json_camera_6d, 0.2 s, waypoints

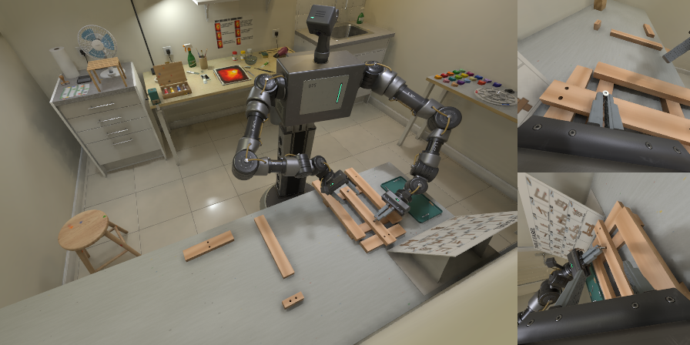R 398 106 1030, 75 65 15, -62 59 52, 68. L 535 199 1045, -75 66 8, -48 -63 61, 5. Base. Camera 975, -2 -69 -73
{"right": {"position": [0.398, 0.106, 1.030], "rotation": [-0.248, 0.487, -0.837, -0.616, 0.588, 0.524], "gripper": 0.068}, "left": {"position": [0.535, 0.199, 1.045], "rotation": [-0.455, -0.417, -0.787, -0.482, -0.628, 0.612], "gripper": 0.005}, "base": [0.000, 0.000, 0.000]}

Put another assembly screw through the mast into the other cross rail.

{"right": {"position": [0.398, 0.106, 1.030], "rotation": [-0.247, 0.487, -0.838, -0.615, 0.589, 0.523], "gripper": 0.068}, "left": {"position": [0.535, 0.202, 1.050], "rotation": [-0.455, -0.417, -0.787, -0.482, -0.628, 0.611], "gripper": 0.000}, "base": [0.000, 0.000, 0.000]}
